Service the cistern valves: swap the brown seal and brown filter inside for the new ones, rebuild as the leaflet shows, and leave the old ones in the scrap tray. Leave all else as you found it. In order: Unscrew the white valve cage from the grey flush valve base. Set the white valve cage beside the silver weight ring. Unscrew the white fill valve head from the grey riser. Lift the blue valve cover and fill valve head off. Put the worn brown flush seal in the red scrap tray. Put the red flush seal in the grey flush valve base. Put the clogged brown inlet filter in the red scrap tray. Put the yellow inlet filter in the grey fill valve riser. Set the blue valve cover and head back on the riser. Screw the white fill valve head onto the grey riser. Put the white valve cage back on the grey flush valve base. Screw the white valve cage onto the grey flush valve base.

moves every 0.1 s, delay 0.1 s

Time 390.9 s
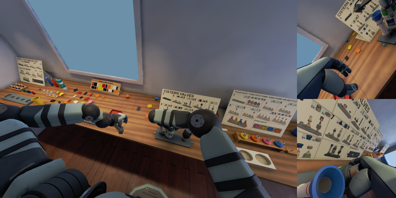C544 R537656339500600500593500537053t509505604i518571605m503571605r489566602e541566291 L457638337500600500464500407028t513481605i520441605m505440605r492466555e390561293 E516544

R502499500500459500500t504492500i500509500m500509500r500511500
R502499498500447500500t502494500r500510500
R502500496500443500500t501498500i500503500m500503500e546475493
R501500497500443501500t500501500i500499500
R500499499500445501500t500502500i500498500m501498500
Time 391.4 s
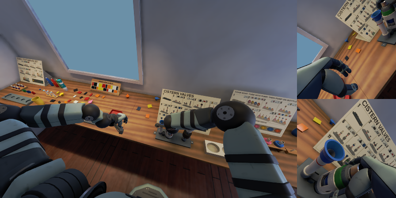C544 R537656339500600499538500592068t513499604i518580606m503579605r489578602e555555290 L458638337500600500463500407028t513481605i520441605m505440605r492466555e390561293 E516544

R500498500500445501500i500498500
R500498500501445501500t500502500i500501500m501500500r500499500
R501498500501453501500t500505500i500498500m500497500r500496500
R501499500501467501500t500506500i500494500m500494500r500494500
R501499499500482500500t500506500i500490500m500490500r500494500
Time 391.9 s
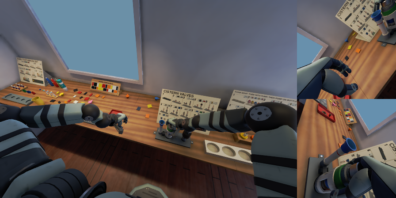C544 R537655339500600500451500587062t513503604i518578606m504577605r489576602e574550284 L457638337500600500464500407028t513481605i520441605m505440605r492466555e389561292 E516544

R501500498500493500500t500506500i500491500m500495500r500495500
Rt499506500i500496500m500495500r500495500
R501500499t500510500i500496500r500495500
R500500499500515500500t501528495i499486498m500493498
R500501499500537500500t504543487i499476495m500488497e489499503
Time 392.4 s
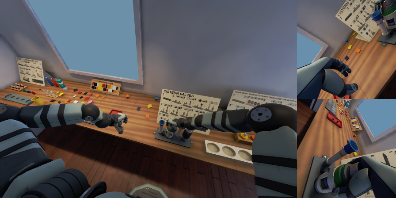C544 R537656339500600500444500583050t513507604i518571606m504569605r489568602e576551284 L457638337500600500464500407028t513481605i520441605m505440605r492466555e389561292 E516544

R500500499500551500500t505545485i499474495m500487497
R500499500500556500500t505542486m500486497r500498500
R500500501501557500500t504535491i499480497m500488498r500497500
R500500502501557500500t504528494i499484498m500491499
R500500502501558499500t504521497i499489499m500494499
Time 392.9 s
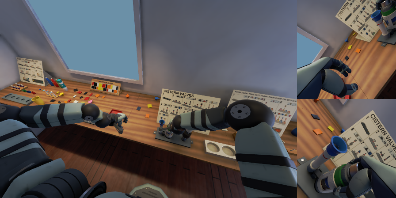C544 R537655339500600499532501595047t511509604i518570605m503568605r489565602e563552288 L457638337500600500464500407028t513481605i520441605m505440605r492466555e389561293 E516544

R500500502501559499500t505516498i500492499m500496499
R500499501501551500500t503509500i500496500m500498500
R501499501501536500500t501500500i500502500m500501500
R501499500501520500500t501500500m500501500r500501500
R501499499500509500500t502500500i500502500m500501500r500502500e485503499
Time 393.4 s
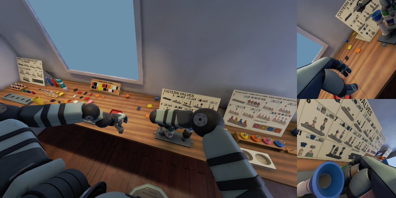C544 R537655339500600500591500540050t508506604i517569605m503569605r489564602e543564292 L457638337500600500464500407028t513481605i520441605m505440605r492466555e390560293 E516544

Rt502501500i500502500m500501500
Rt502500500m500502500r500502500
Rt503497500i500505500m501505500r500506500
R501499499t504493500i500508500m501508500r500510500
Rt504493500i500508500m501508500r500511500
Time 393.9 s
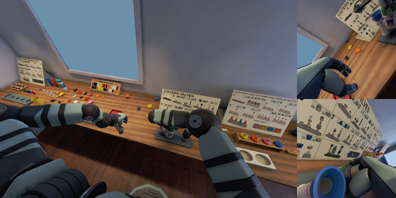C544 R537656339500600500593500536057t510503604i517574605m503573605r489569602e539565291 L457638337500600500464500407028t513481605i520441605m505440605r492466555e390561293 E516544

Rt502497500m500504500
R500499498500496500500t500501500i500501500
R501499499500477500500i500498500
R502499498500456500500e538478499
R502499498501445500500
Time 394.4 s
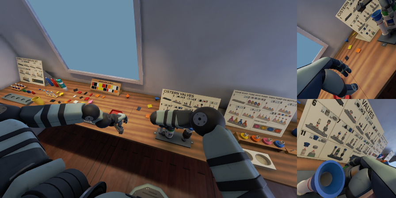C544 R537656339500600499583500556066t513500604i518579605m503578605r489578602e542562291 L458638337500600500464500407028t513481605i520441605m505440605r492466555e390561292 E516544

R500499498501443501500
R500499498500444501500
R499499498500445500500
R500499499500445500500
R501499499500446501500t500503500i500499500m500499500r500499500
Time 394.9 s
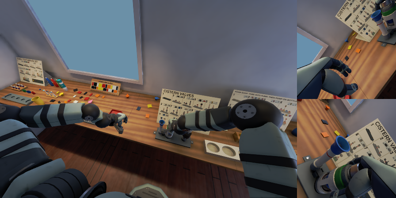C544 R536655339501600500496500600065t512500604i518578605m503578605r489578602e565550287 L457638337500600500464500407028t513481605i520441605m505440605r492466555e389561293 E516544

R502498500501456501500t500507500i500496500m500495500r500495500
R501498500501470501500i500493500m500492500
R500499500500484501500t500507500m500495500r500495500
R500500499t500502500i500495500m500495500r500495500
Rt500501500i500495500m500495500r500495500
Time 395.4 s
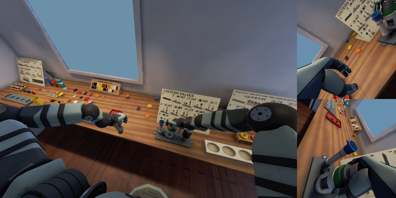C544 R536655339500600500442500582053t513506604i517572605m503572605r489572602e575550284 L457638337500600500464500407028t513481605i520441605m505440605r492466555e389561292 E516544

R501500499500502500500t500515500i500493500m500496500r500495500
R501500499500519500500t502533494i500484498m500493498
R501501498500541500500t504547484i500475495m500489497
R500500499500553500500t505545485i499475495
R500500500500555500500t505542486m501487497r500498500
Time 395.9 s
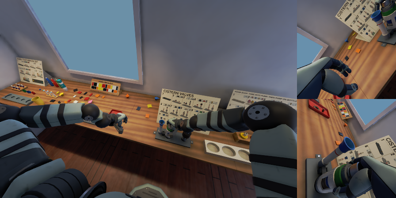C544 R537655339500600500477500597047t511510604i519571605m503569605r489567602e572549285 L457638337500600500464500407028t513481605i520441605m505440605r492466555e389561293 E516544

R500500501500556499500t505535490i498478496m501488498r500497500
R501500501500558499500t505528494i499483498m501491499
R501500501501559499500t505521497i499487499m500494500
R501500501501558499500t505515498i499491499m500496499
R501500501501548499500t502508500i499496500m500498500
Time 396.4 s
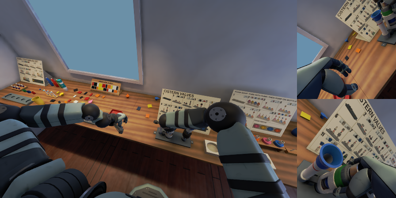C544 R537655339500600499570501571049t510508604i518570605m503569605r489564602e551556291 L457638337500600500464500407028t513481605i520441605m505440605r492466555e390561293 E516544

R501500500501533500500t500501500i500501500m500501500r500501500
R501500500501518500500
Rt502501500i500502500m500501500r500502500
R501499499500502500500t502501500i500502500m500501500r500502500
R501499498500500500500t502500500i500503500m501502500r500503500
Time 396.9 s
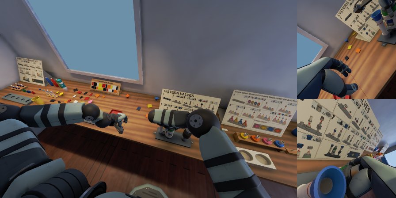C544 R537656339500600500593500536053t509505604i518571605m503570605r489565602e540565291 L458638337500600500464500407028t513481605i520441605m505440605r492466555e390560293 E516544

R501499499500483500500t502496500i500505500m501506500r500507500
R501500499500461500500t503492500i500508500m500509500r500511500e530477499
R502500497500447500500t504492500i500507500r500510500
R501499496500443501500t502497500i500503500m500503500
R501499497500443501500t501501500
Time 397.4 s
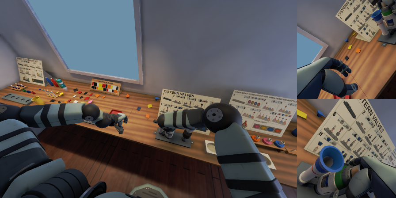C544 R537656339500600499558500581069t513498604i518580605m503579605r489577602e550557290 L458638337500600500464500407028t513481605i520441605m505440605r492466555e390561293 E516544

R500499499500445501500t500503500i500498500m500499500
R500499500500445501500
R500498500501445501500e539499489
R501498499501452501500t500504500i500498500m500497500r500496500
R501498499501466501500t500507500i500495500m500494500r500493500
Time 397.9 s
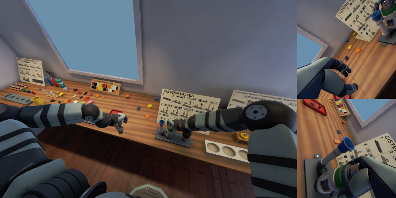C544 R537655339500600500465500594065t513501604i518578605m503578605r489578602e571549285 L457638337500600500464500407028t513481605i520441605m505440605r492466555e389561292 E516544

R501499499500480500500i500491500m500491500r500495500
R501500499500492500500t499506500i500496500m500495500r500495500
R500500499t499506500i500496500m500495500r500495500
R501499499t500510500i500496500m500499500r500495500
R501499500500512501500t502528496i499485499m500493499
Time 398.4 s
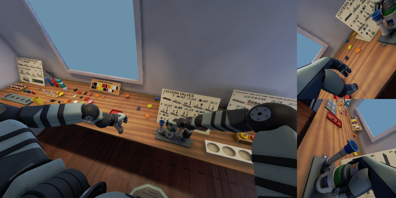C544 R537655339500600500442500582052t513507604i518572605m503570605r489569602e575551284 L457638337500600500464500407028t513481605i520441605m505440605r492466555e389561292 E516544

R501499500500535500500t504543487i499476496m500488497
R500499499500551500500t505545484i499473495m500487497
R499499500501555500500i499472494m501486497r500499500
R500500501501556499500t504538488i499476495m501488497r500497500
R500500502501557499500t504533491i499480497m501490498
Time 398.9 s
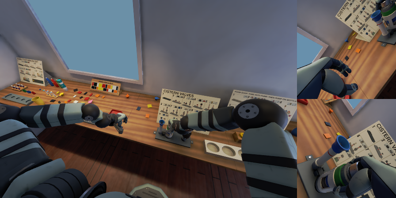C544 R537655339499600499510501600047t512510605i519571606m503569605r489567602e566549287 L457638337500600500464500407028t513481605i520441605m505440605r492466555e389561293 E516544

R501500502501558499500t504526495i498485498m500493499
R501499502501559500500t505519497i498490499m500495499
R502499502501552500500t504511500i499495500m500497500
R502499501501538499500t501502500i501500500m501500500
R501499500501522499500t501501500i501501500m501501500r500501500
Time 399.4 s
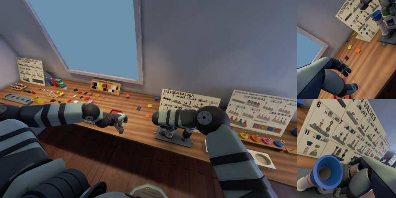C544 R537655340499600500587501549050t509506604i518570605m503569605r489564602e545561292 L458638337500600500464500407028t513481605i520441605m505440605r492466555e390561293 E516544

R501499499500510500500t501501500i501502500r500502500
Rm500501500
Rt502501500i500502500m500502500r500502500
R501499499501490499500t502498500i500505500m500505500r500505500
R501499500501468500500t504493500i500508500m500508500r500510500e524483500
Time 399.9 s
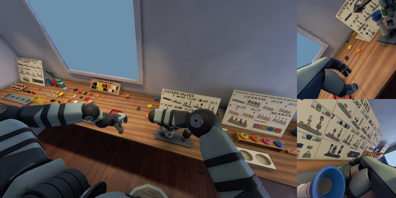C544 R537655339500600500593500538054t509505604i519572605m504571605r489567602e540565291 L457638337500600500464500407028t513481605i520441605m505440605r492466555e390561293 E516544

R501499499500450500500t504492500i499508500m500508500r500511500
R501499497500443501500t503495500i499504500m500505500
R501500497500443501500t501500500m500501500
R501500497500444500500t500502500i500498500m500499500r500501500
R500499498500445500500t500503500
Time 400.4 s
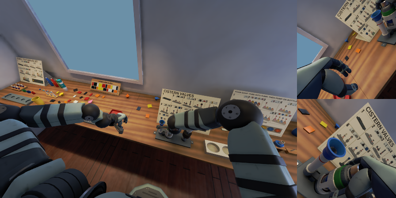C544 R537656339500600500528500596068t513499604i518580605m504579605r489578602e557553289 L457638337500600500463500407028t513481605i520441605m505440605r492466555e389560293 E516544

R500499499500445501500i500498500m500499500
R501499500500449501500t500504500i500498500m500498500r500498500e533505492
R502498500501461501500t500507500i500495500m500494500r500494500
R501499499501476501500i500492500m500491500r500491500
R500500498500489501500t500506500i500495500m500495500r500495500
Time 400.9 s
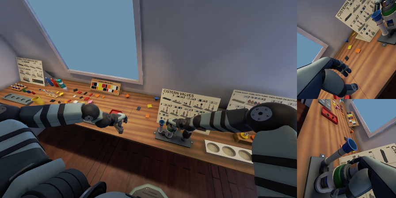C544 R537655339501600500447500585058t513505604i518575605m504575605r489575602e574550284 L457638337500600500464500407028t513481605i520441605m505440605r492466555e389561292 E516544

Rt500502500i500495500m500495500r500495500
Rt500512500i500494500r500496500
Rt502530495i499484499m500492499
Rt504545486i499475496m500488497
Rt505545485i499474495m500487497
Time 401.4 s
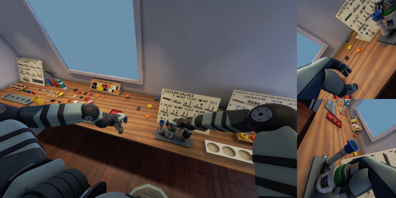C544 R537656339500600500443500582049t512509604i518571605m503570605r489567602e576551284 L457638337500600500464500407028t513481605i520441605m505440605r492466555e389561292 E516544

R500499500500507500500t505542485i499473494m501485496r500498500
R499500500500528500500t505538488i499476495m501486497r500497500
R499500500500547500500t504531492i499480497m501490498
R499500500500555500500t503524496i499485499m501493499
R498499501500556499500t503516498i499490499m501495499
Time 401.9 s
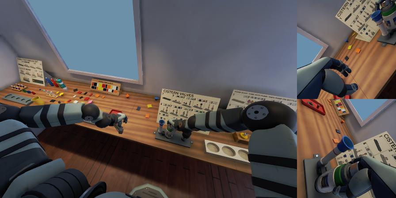C544 R537656339499600499485501599048t512510605i518571605m503569605r489564602e571550285 L457638337500600500464500407028t513481605i520441605m505440605r492466555e389561293 E516544

R499499501501557499500t503512499i499492500m500496500
R499500500501558499500t503510499i499494500m500497500
R499499500501558500500t504511499i499495500
R500499500501555500500t503510500i500496500m500498500
R500499500501542499500t501503500i500499500m500499500
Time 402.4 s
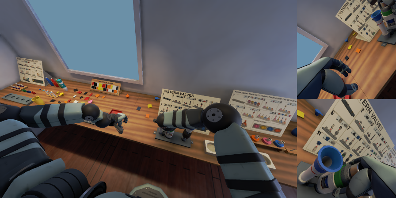C544 R537656339499600500576501565050t511507604i518570605m503569605r489564602e550558291 L457638337500600500464500407028t513481605i520441605m505440605r492466555e389561293 E516544

R500499500500527499500t500500501i500501500m501500500
R501499499500513500500t501500500i500501500m500501500r500501500
Rt501500500i500501500r500502500
Rt501499500i500502500m500501500
R501499499501495500500t501497500i500504500m500503500r500504500
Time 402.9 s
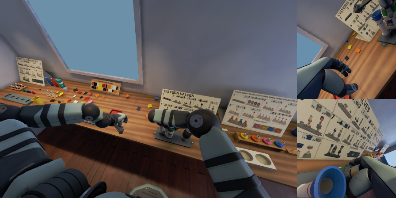C544 R537656339500600500593500536053t511505604i518572606m503571606r489565602e540565291 L457638337500600500464500407028t513481605i520441605m505440605r492466555e390560292 E516544

R501499500501476500500t501493500i500507500m500507500r500509500
R501499499500456500500t501495500i500505500r500512500e535477499
R501499497500446500500t501498500i500502500
R501498497500444500500m501501500
R501498498500444500500
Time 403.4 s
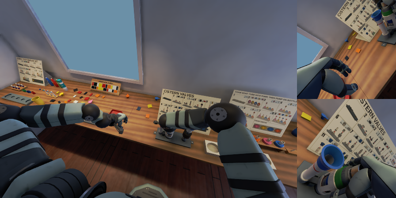C544 R537656339500600500554500584065t512500605i518578606m503578606r489578602e552557290 L458638337500600500464500407028t513481605i520441605m505440605r492466555e390561293 E516544

R500499499500445501500
R500500499500445501500
R501499499500445501500m500499500r500499500
R501498500501456501500t500504500i500497500m500496500r500496500
R501498500501470501500t500508500i500493500m500492500r500492500
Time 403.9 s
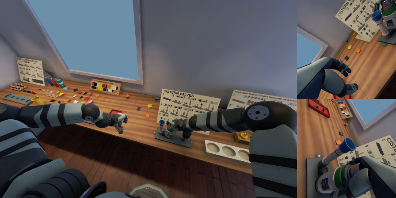C544 R537656339501600500460501592064t512500605i518578606m504577606r489578602e572550284 L457638337500600500464500407028t513481605i520441605m505440605r492466555e389561292 E516544

R501499499500484501500t500511500i500490500m500490500r500490500
Rt500509500i500491500m500495500r500495500
Rt500498500i500501500r500495500
Rt501513499i500494499m500496499
R501500499t502532494i499484498m500491498r500497500
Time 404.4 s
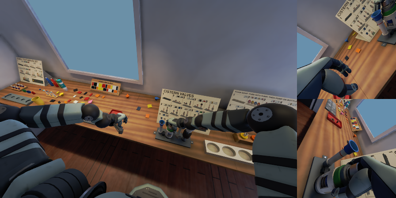C544 R537655339500600500442500582052t512506605i518571606m504570606r489568602e576551284 L457638337500600500464500407028t513481605i520441605m505440605r492466555e389561292 E516544

Rt504547484i499474494m500486496
hold
Rt506546483i499472493m500483496r500498500
Rt506542485i499473494r500496500
Rt505538488i499476495m501485496r500497500
R500499500500501500500t504531492i499481497m501488498
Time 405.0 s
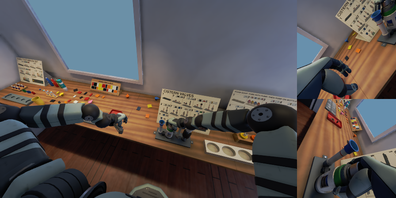C544 R537655339500600500442500582047t511510605i518570605m503569605r489564602e576551284 L457638337500600500464500407028t513481605i520441605m505440605r492466555e389561293 E516544

R500499499500511500500t503523496i499486498m501491498
R500499499500524500500t502514498i499491499m500494499
R500500499500531500500t502511499i499493499m500495499
R500500499501533499500t503510500i499494500
R501499499500533499500t505516499i499492500m500494499e482502506
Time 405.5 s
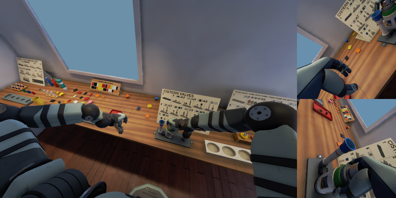C544 R537655339499600499467500594049t510507604i518570605m503569605r489563602e573550284 L457638337500600500464500407028t513481605i520441605m505440605r492466555e389561292 E516544

R501499499500532500500t507527496i499487499m500492499
R500499499500526501500t510540489i499478496m500488498
R501499499500500500500t512546484i499474494m500486497
hold
Rt512545483i498472493m501484496r500498500
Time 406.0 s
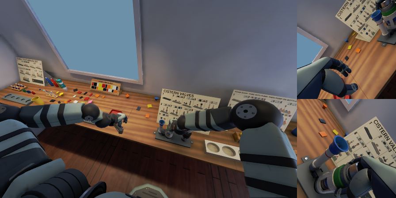C544 R537655339500600500506500600047t508509604i519569605m503568605r489563602e567550286 L457638337500600500464500407028t513481605i520441605m505440605r492466555e389561293 E516544

Rm501485496
hold
Rt509545483i499473493
R499499500500503500500t508538489i499477495m501488497
R499499500500508501500t508530493i499482497m501491498
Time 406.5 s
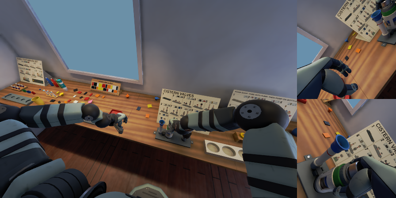C544 R538655339500600500501500600047t511509604i518570605m503567605r489561602e567550286 L457638337500600500464500407028t513481605i520441605m505440605r492466555e389561293 E516544

R499499500500511501500t508521497i498487499m500493499
R499499499500513500500t509514499i498491499m500495499
R500499499500513500500t508511499i498493499m500496499
R500499499500513500500t507509500i499494500
R501499499500511500500t507514499i499493499
